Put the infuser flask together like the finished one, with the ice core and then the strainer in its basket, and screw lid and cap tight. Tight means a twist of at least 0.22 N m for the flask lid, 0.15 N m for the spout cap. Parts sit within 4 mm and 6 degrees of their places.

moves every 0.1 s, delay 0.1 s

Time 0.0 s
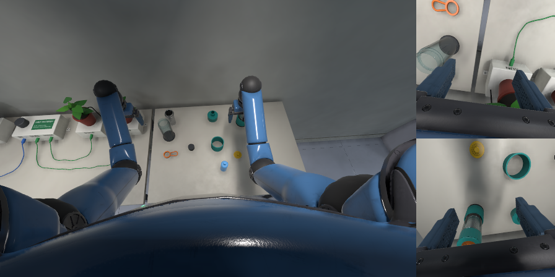C563 R544674363500600500400500494094e552640288 L410674360500600500400500494094e434636286

hold
B500499505
B501497517
B501495534
B502493548
B503491559
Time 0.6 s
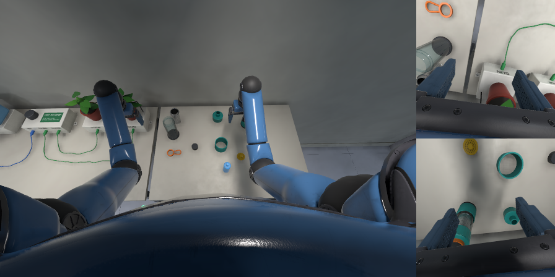C563 R539674365499600500401499490094e550640290 L405674356500600500401500490094e432636284

B503489565
L500500500 B503489567
B503490564
B503492556
B502494544
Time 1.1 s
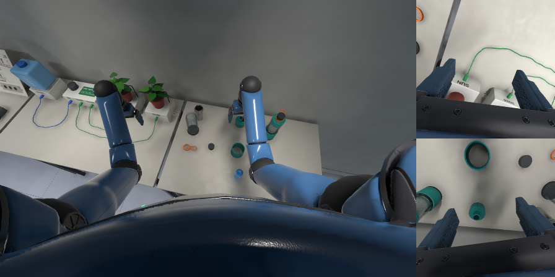C563 R533678366500600500401500488094e545643291 L399678354500600500401500488094e427640283

B501496529
B500498513
hold
hold
hold
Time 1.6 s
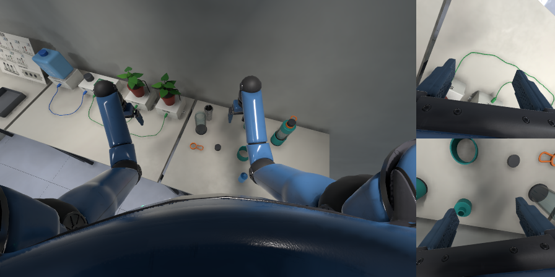C563 R538677366500600500400500492094e547643290 L404677360500600500400500492094e429639287

R500504500e500504500 L500504500e500504500
R499511500e500512500 L499512500e500512500
R499519500e500519500 L499519500e500519500
R500524500e500522499 L500524500e500522499
R501526500e500522499 L501526500e500522499
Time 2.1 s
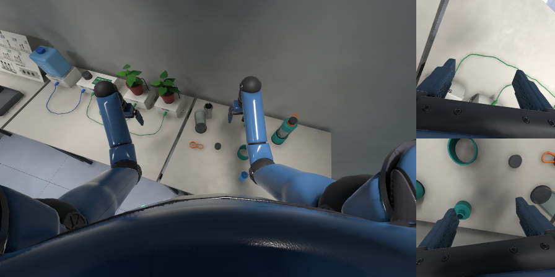C564 R537681367500600500400500491094e547646291 L403681359500600500400500491094e430642287

R501525500e500521499 L501524500e500522499
R500521500e500521500 L500520499e500521500
R500520499e500521500 L500520499e500521500
R500520499e500521500 L500521500e500521500
R500520500e500520500 L500520500e500520500
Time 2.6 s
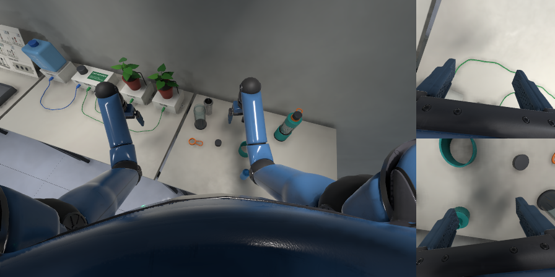C564 R538682365500600500400500493094e547646290 L404682360500600500400500493094e429643287

R500516500e500519501 L500516500e500519501
R500509500e500516502 L500509500e499516501
hold
hold
hold
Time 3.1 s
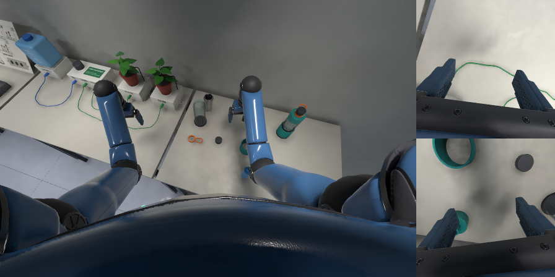C563 R539678367500600500400500492094e548644291 L405678360500600500400500492094e430640287

hold
hold
R498500503500500500470 L503500500502501499500
R496499506501499500500 L507500501504503498500
R492498511502498500500 L513499502506506497500
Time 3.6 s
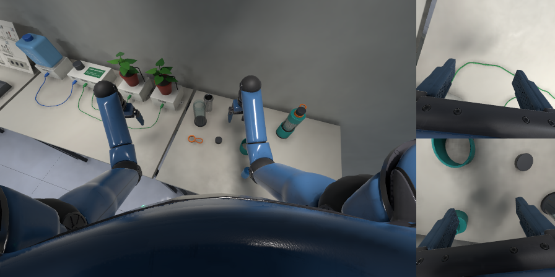C563 R538678368500600500400500491094e548644292 L406679360501600503400501494094e431642286

R489498516502497500500 L518498503509509496500
R487497518503496501500 L521498503511510495500
R487497519503496501500 L523498503511510495500
R487497519503497500500 L523497503511510495500
R487497519504497500500 L523497504511510495500
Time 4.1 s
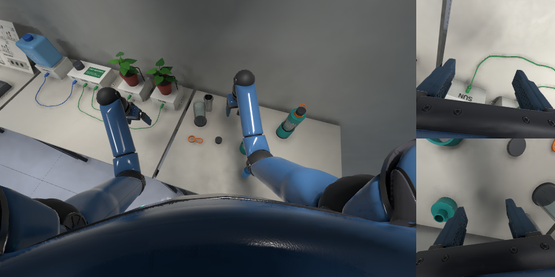C563 R531677378499600505401500485064e545640299 L418677362512597521401509513094e434646278

R486497519504497501500 L523498504512510494500
R487497519503497501500 L523498503512511494500
R487497519503497501500 L522497503511511495500
R486497519503496501500 L522497503511510495500
R486497519503496500500 L523497502511510494500
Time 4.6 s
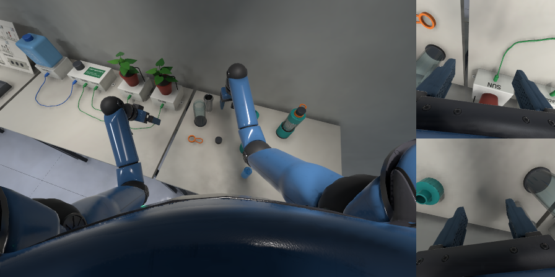C563 R523676389497599511402499478064e542635306 L430676365526589537407513535094e437649270

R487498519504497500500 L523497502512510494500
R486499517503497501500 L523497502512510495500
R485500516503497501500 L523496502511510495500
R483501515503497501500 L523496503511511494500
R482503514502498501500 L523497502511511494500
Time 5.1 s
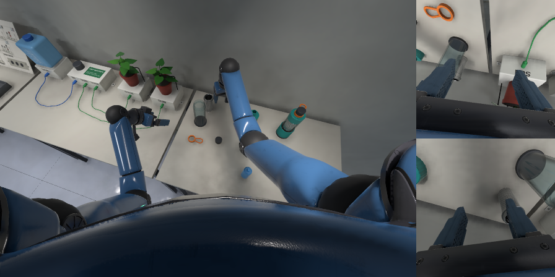C563 R515676398495599516404500473064e538630312 L443674366544576548417512555094e440650264

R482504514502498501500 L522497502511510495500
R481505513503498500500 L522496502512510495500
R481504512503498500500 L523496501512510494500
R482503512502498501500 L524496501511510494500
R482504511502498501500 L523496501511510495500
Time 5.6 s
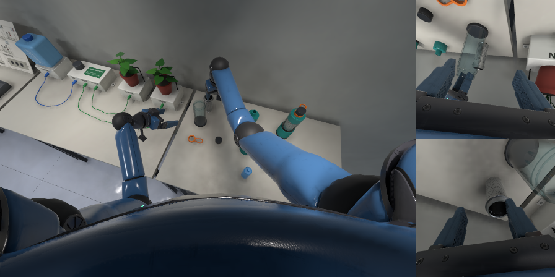C563 R505678405494598519405500469064e533623318 L456672367560560553431506572094e441651260

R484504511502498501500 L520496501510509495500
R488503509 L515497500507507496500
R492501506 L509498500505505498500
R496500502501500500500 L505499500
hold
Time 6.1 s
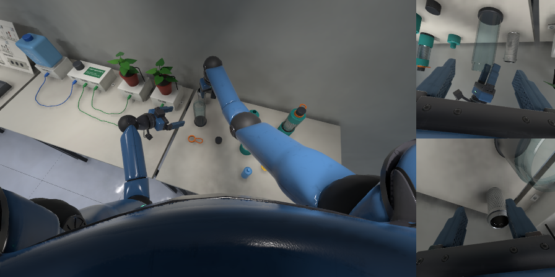C563 R499680409493598521405500467064e529618321 L463671368569550552440500580094e442651260

hold
hold
R499500502501498501500
R496500506503497502500
R493499510506495503500
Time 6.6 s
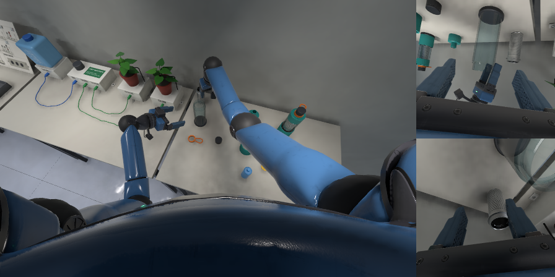C563 R498680410491597523406499465064e530618321 L463671368569550552440500580094e442651260

R491498513508493504500
R490498515509492505500
R488498516510491505500
R488498516511491505500
R488498516510491505500
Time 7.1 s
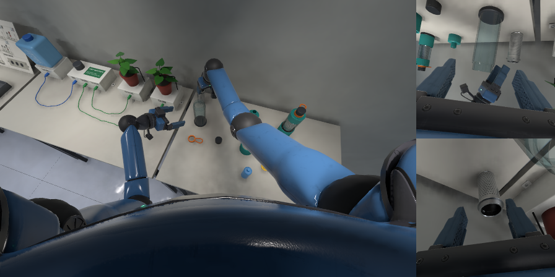C563 R492679418478590537413499451064e530619321 L463671368569550552440500580094e442651260

R489500515510491505500
R489501514510492505500
R492509511506495504500
R494514508503497502500
R497513505
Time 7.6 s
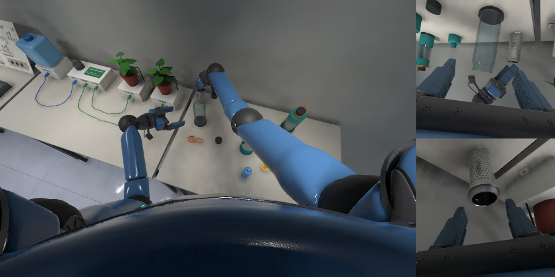C563 R487683425467583545420500440064e530613325 L463671368569550552440500580094e442651260

R499509502
R500504500
hold
R500500499
hold
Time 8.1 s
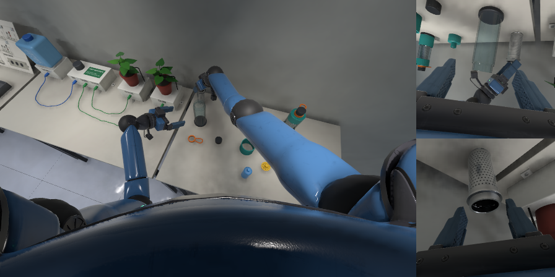C563 R487685425466583545420500440064e529610327 L463671368569550552440500580094e442651260

hold
R500501500
hold
R500501500
R500501500
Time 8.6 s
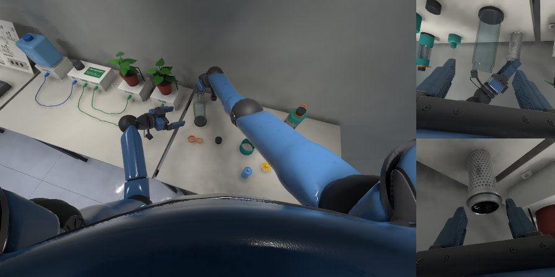C563 R487686426466583545420500440064e529609328 L463671368569550552440500580094e442651260

hold
hold
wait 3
R499499499
hold
hold
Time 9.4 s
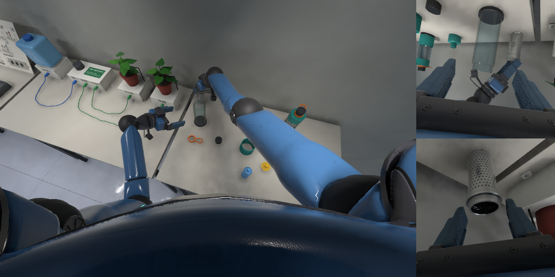C563 R486686425466583545420500440064e529609328 L463671368569550552440500580094e442651260

hold
R500500500500500500460
R500500500500500500460
R500499500500500500460
hold
R501500500500500500460
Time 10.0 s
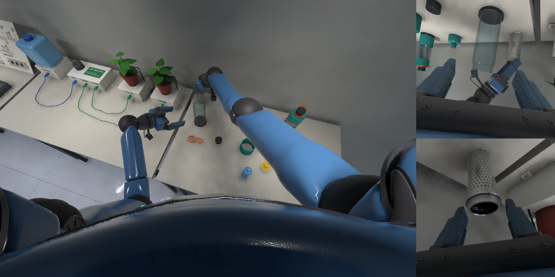C563 R486686425466583545420500440049e529609328 L463671368569550552440500580094e442651260

R501500499500500500490
R500500499500500500490
R500500500500500500490
hold
hold
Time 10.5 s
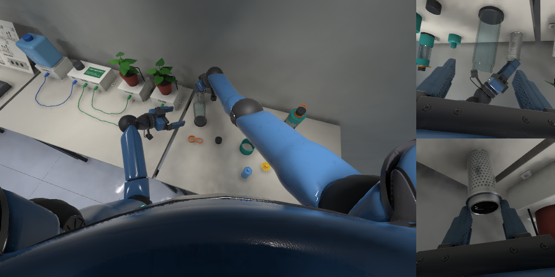C563 R486686425466583545420500440048e529609328 L463671368569550552440500580094e442651260

hold
hold
R500498499
R501495499
R501490499
R501487498
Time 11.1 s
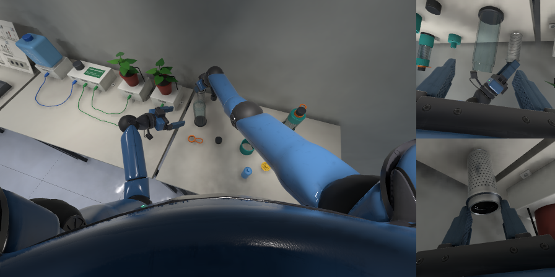C563 R487684425466583545420500440048e530613326 L463671368569550552440500580094e442651260

R501489497
R501492498
hold
hold
hold
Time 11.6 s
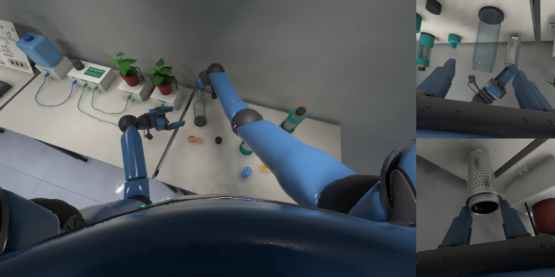C563 R487681425466583545420500440048e531616323 L463671368569550552440500580094e442651260

hold
R499494499
R499487497
R500478495
R500470493
R499465492
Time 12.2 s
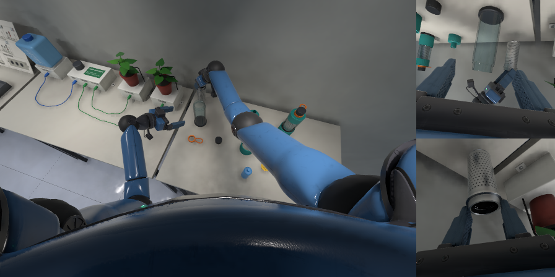C563 R487673423466583545420500440048e531620320 L463671368569550552440500580094e442651260

R499464492
R499463493
R499463493
R499463493
R499463492
